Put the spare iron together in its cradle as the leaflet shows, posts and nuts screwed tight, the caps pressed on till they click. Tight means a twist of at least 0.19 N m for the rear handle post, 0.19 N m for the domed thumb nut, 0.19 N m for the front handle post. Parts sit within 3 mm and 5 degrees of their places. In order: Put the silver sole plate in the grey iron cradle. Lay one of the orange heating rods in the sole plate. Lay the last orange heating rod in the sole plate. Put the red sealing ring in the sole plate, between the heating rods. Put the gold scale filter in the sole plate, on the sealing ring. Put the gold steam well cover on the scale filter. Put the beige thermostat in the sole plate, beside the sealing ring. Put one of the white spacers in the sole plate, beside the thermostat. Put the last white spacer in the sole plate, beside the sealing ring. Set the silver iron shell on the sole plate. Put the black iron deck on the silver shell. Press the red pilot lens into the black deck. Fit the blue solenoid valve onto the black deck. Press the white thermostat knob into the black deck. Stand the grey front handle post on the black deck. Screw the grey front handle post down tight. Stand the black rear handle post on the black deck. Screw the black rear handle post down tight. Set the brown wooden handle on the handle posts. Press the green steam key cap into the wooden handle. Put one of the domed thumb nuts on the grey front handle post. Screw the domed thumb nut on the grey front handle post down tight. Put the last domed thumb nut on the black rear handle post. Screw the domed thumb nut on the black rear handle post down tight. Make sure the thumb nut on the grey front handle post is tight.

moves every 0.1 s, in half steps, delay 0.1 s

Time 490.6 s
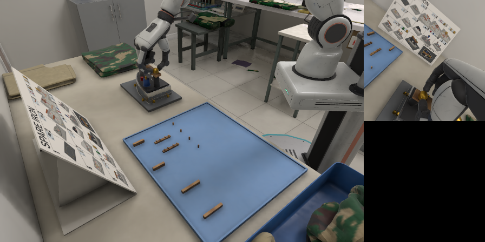C538 R468609465501600500419501441013t524542655i525589657m509564599r486559588l469558579e584500483

Rt488503500i512497500
Rt487506500i512495500
Rt492506500i507494499
Rt499507500i501493499
Rt504508499i496492498
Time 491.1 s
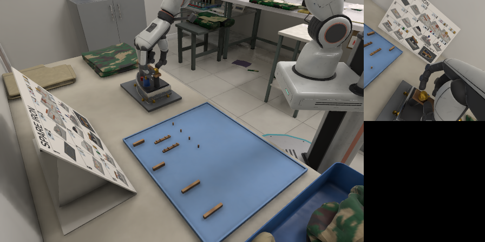C538 R468609465501600500419501441005t509547655i540583656m509564599r486559588l469558579e584500483

Rt506509498i495492498
Rt506505499i496494498
R502500502i496495498
Rt506503498i495496497
Rt507503498i494496497
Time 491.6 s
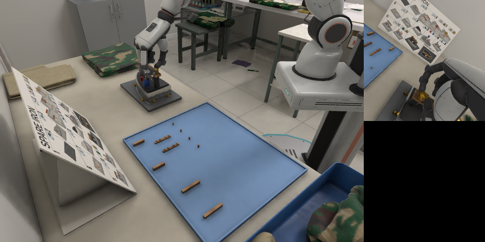C538 R467609465501600500419501441001t512550655i537581657m509564599r486559588l469558579e584500483

Rt508503498i494496497
Rt509503498i494496497
Rt509504498i495495497
Rt508505497i496494497
Rt507506497i498494497
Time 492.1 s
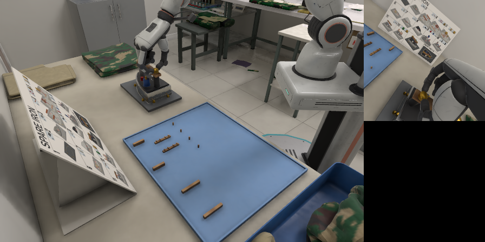C538 R467609466501600500419501441007t521546655i527585657m509564599r486559588l469558579e584500483

Rt503498500i499502500
Rt501495500i500505500
Rt499495500i501504500
Rt494497500i505502500
Rt489501500i510498500
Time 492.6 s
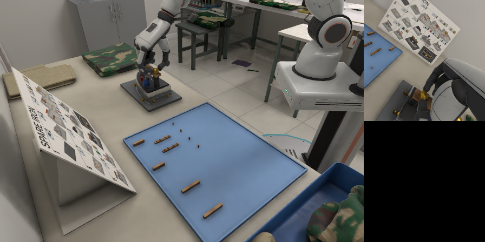C538 R468610465501600500419501441014t524541655i526589657m509564599r486559588l469558579e584500483

Rt487505500i513495500
Rt490507500i509494500
Rt496507500i503494499
Rt502507499i497493498
Rt505508498i495492497
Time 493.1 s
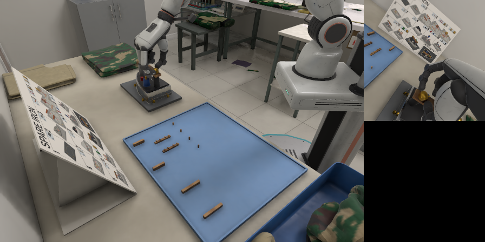C538 R468609465501600500419501441004t509548655i540582656m509564599r486559588l469558579e584500483

Rt506506499
Rt505504499i496495498
Rt506503499i496495498
Rt507503498i495496497
Rt508503498i494496497
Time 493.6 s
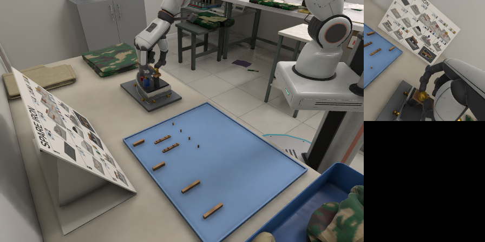C538 R467609465501600500419501441002t513549655i536582657m509564599r486559588l469558579e584500483

Rt509503498i494496497
Rt509504498i495495497
Rt508505498i495495497
Rt507506498
Rt503499500i498500500
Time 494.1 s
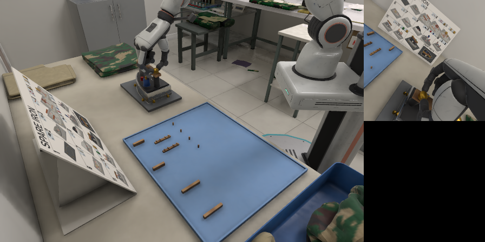C538 R467609466501600500419501441007t522546655i527585657m509564599r486559588l469558579e584500483

Rt501496500i500503500
Rt500495500i500504500
Rt497497499i503503499
Rt492500500i508500500
Rt487504500i512497500
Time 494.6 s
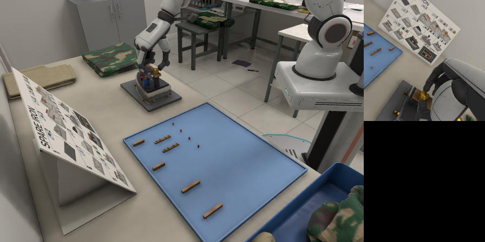C538 R468610465501600500419501441014t522541654i528589657m509564599r486559588l469558579e584500483

Rt487506500i511494500
Rt493506499i506494499
Rt501507499i500493498
Rt505508499i495492498
Rt506508499i495493498
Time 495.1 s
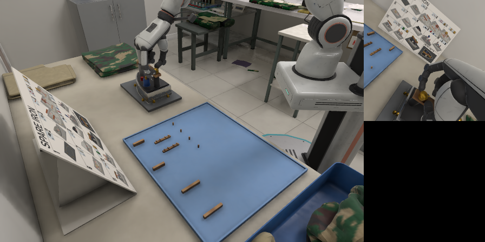C538 R468609465501600500419501441002t510549654i540581656m509564599r486559588l469558579e584500483

Rt505504499
Rt506503499i496495497
Rt507503498i495496497
R502500502t507503498i494496497
Rt508503498i494496497
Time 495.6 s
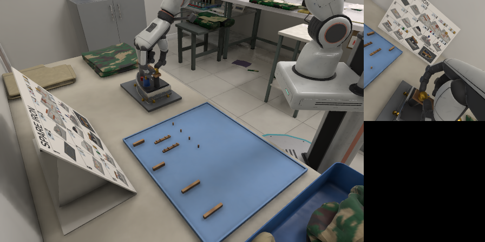C538 R467609465501600500419501441003t514549654i535582657m509564599r486559588l469558579e584500483

Rt509503498i495496497
Rt509504498i495495497
Rt508505498i496494497
hold
Rt501497500i499502500
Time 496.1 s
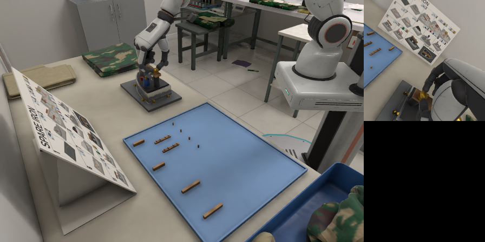C538 R467609466501600500419501441007t524546655i526585657m509564599r486559588l469558579e584500483

Rt500495500i500505500
Rt498495500i501504500
Rt494498500i506502500
Rt489502500i511498500
Rt487506500i513495500
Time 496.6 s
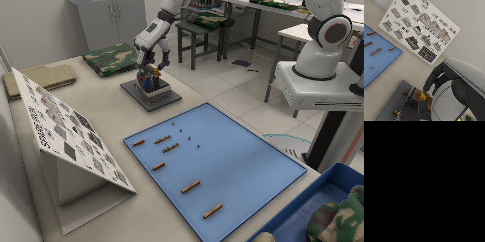C538 R468610465501600500419501441014t519541655i530589657m509564599r486559588l469558579e584500483

Rt491506500i508494500
Rt498507500i502494499
Rt503508499i496493498
Rt506509498i495492497
Rt506506499
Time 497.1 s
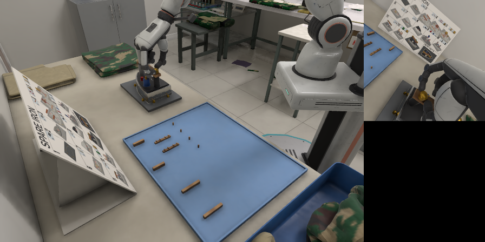C538 R468609465501600500419501441002t511550655i539581656m509564599r486559588l469558579e584500483

Rt505504499i496495498
Rt505503499
Rt507503498i495496497
Rt508503498i494496497
Rt509503498i494496497
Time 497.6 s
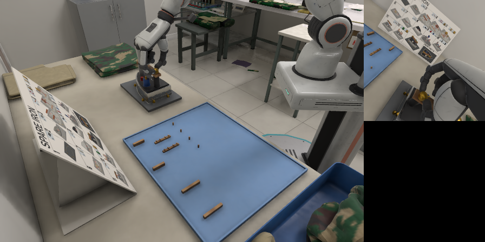C538 R467609465501600500419501441003t515549655i535583657m509564599r486559588l469558579e584500483

Rt509504498i494495497
Rt508505498i495495497
Rt506506497
Rt502498500i498501500
Rt501495500i500504500
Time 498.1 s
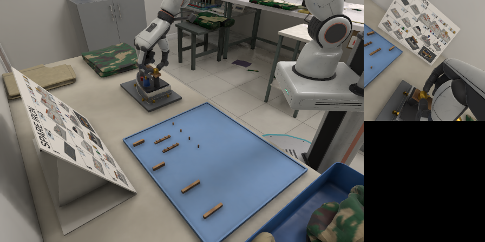C538 R467609466501600500419501441007t524546655i525585657m509564599r486559588l469558579e584500483

Rt500495500i501504500
Rt496497500i504503500
Rt490501500i509499500
Rt487504500i512496500
Rt489506500i511494500
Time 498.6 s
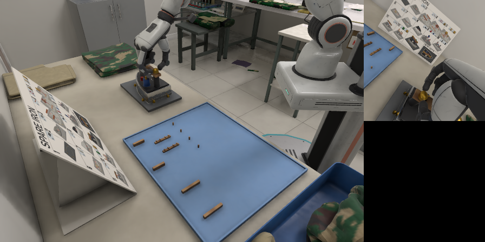C538 R468610465501600500419501441013t516542655i533588657m509564599r486559588l469558579e584500483

Rt495506499i505494499
Rt501508499i498493498
Rt505509499i495492498
Rt506507499i495493498
Rt505505499i496494498
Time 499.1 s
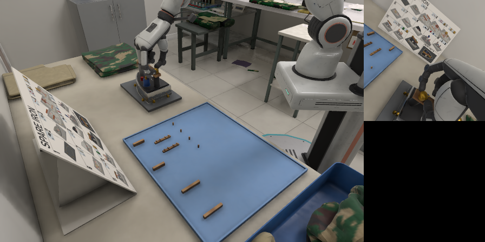C538 R468609465501600500419501441001t511550655i538581657m509564599r486559588l469558579e584500483

Rt506504499i496495497
Rt507503498i495496496
Rt508502498i494496497
Rt509503498i494496497
Rt508504498i494495497
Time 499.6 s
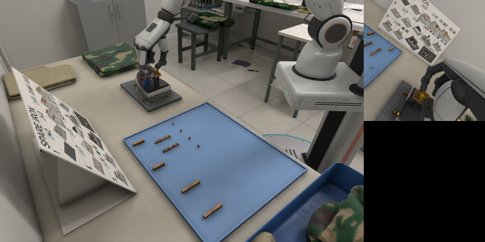C538 R467609465501600500419501441004t516548655i533583657m509564599r486559588l469558579e584500483

Rt508505498i495495497
Rt507505498
Rt504499500i498500500
Rt501497500i499503500
Rt501495500i500505500
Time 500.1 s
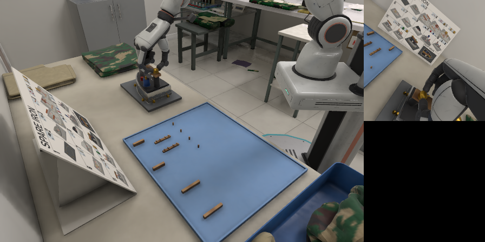C538 R467609466501600500419501441009t524545655i526586657m509564599r486559588l469558579e584500483

R502500500t498496499i502503499
Rt493499500i507500500
Rt487503500i511497500
Rt487506500i512495500
Rt492506500i507494500
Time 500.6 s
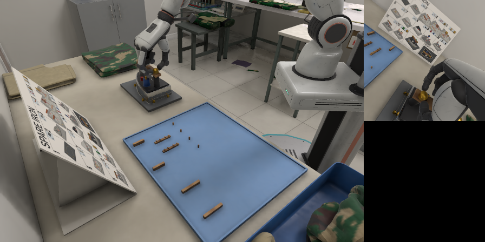C538 R467610465501600500419501441011t513543655i536587657m509564599r486559588l469558579e584500483

Rt499507500i501493499
Rt504508499i496492498
Rt506509498i495492497
Rt507507498i496494497
Ri496495497
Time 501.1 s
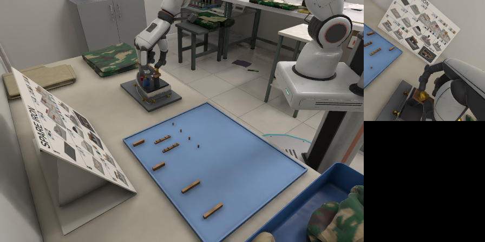C538 R468609465501600500419501441001t512550655i538581657m509564599r486559588l469558579e584500483

Rt506504498i495496497
Rt507503498i494496497
Rt508503498i494496497
Rt508504498i494496497
Rt508504498i495495497
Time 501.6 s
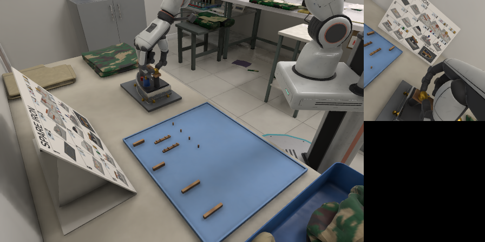C538 R467610465501600500419501441005t517547655i532584657m509564599r486559588l469558579e584500483

Rt508505498i496494497
Ri498494497
Rt503504498i499496498
Rt501499499i500501499
Rt501495500i500505500
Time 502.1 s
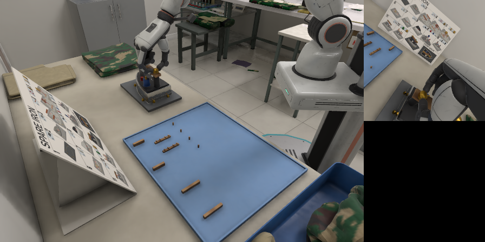C538 R467610466501600500419501441008t523545655i525585657m509564599r486559588l469558579e584500483

hold
hold
hold
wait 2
Rt500501500i499501500m500499503r500499502l500500501
Ri499502500m500498506r499500503l501498504
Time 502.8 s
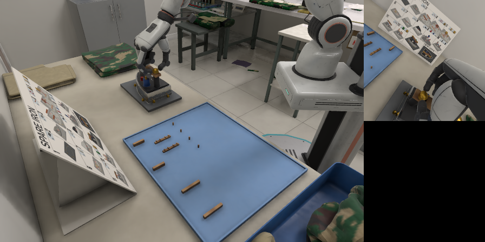C538 R467610465501600500419501441015t524540655i525590657m509563600r486559588l469558579e584500483

Rr499500503l501498504
Rt500506500i501494500r500499504l501498504
Ri501494500r500498503
Ri501494500
R502498500t500498499i500499499
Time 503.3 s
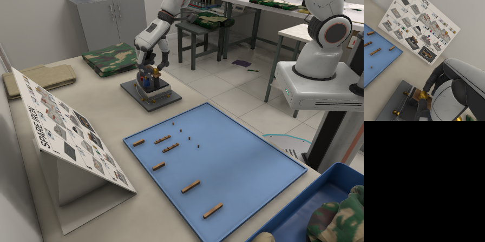C538 R467610466501600500419501441009t524544655i525586657m509562605r486557594l470555584e584500483

Rt500500498i500497498r500500499l500500499
Rt500503498i500495497m500500496r500500496l500501497
Rt501505499i501495498r500500496l501501496
Rt501505499i501495498m500500495r500500496l501501496
Rt501505499i501495498m500500495r500500496l501501496
Rr500501496
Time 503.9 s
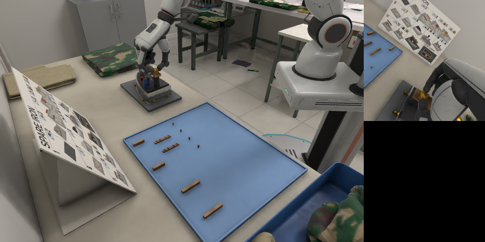C538 R467610465501600500419501441007t525545654i525585656m509562599r486557588l470557579e584500483

Rm500500496r500501496l500501497
Rm500500496r500501496l500501497
hold
Rm500500496r500501496l500501497
hold
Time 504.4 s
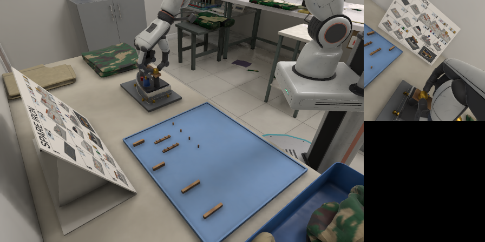C538 R467610465501600500419501441007t525545654i525585656m509562592r486558582l469558574e584500483

Rm500501497r500502498l500501498
hold
Rm500502498r499502499
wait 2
Rt501503499i501497499m500499502r500499501l500500501
Rt500497500i500504500m500499503r500499503l500499502
Rt499495500i501505500m500499504r500499504l501499503
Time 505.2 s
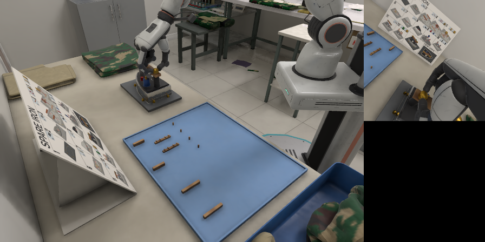C538 R467610465501600500419501441009t525544654i526586657m509563590r486560581l468559573e584500483

Rt495497500i505503500m500500504l501499503
Rt489501500i510499500m500500503r500500503
Rt486505500i512495500m500500503l501500502
Rt489506500i509494500r500500502
Rt496506499i503494499m500500502l500500502
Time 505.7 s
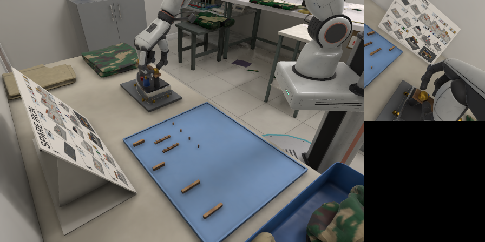C538 R467610465501600500419501441007t510545654i539585657m509563596r486559586l469558577e584500483

Rt503507499i498493498r500499502
Rt506508499i496492498m500500501
Rt507507499i496494498m500500501
Rt505505499i496495498
Rt505504498i495496497m500500501
